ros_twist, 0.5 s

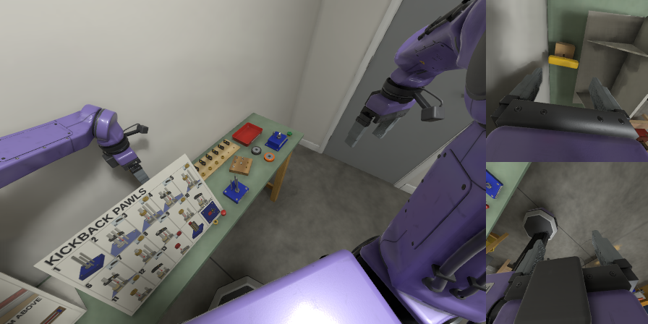R 341 -478 372, 0 0 -100, 0 -100 0, 94. L 575 195 220, -1 0 -100, -89 -46 1, 91. Base. Camera 123 -27 687, 61 -22 -76, -35 -94 0

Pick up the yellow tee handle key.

right_twist: {linear: {x: 0.000, y: 0.000, z: 0.000}, angular: {x: 0.00, y: 0.00, z: 0.00}}
right_gripper: {position: 0.094}
left_twist: {linear: {x: 0.005, y: 0.001, z: -0.078}, angular: {x: 0.00, y: 0.00, z: 0.00}}
left_gripper: {position: 0.091}
cmd_vel: {linear: {x: 0.000, y: 0.000}, angular: {z: 0.000}}
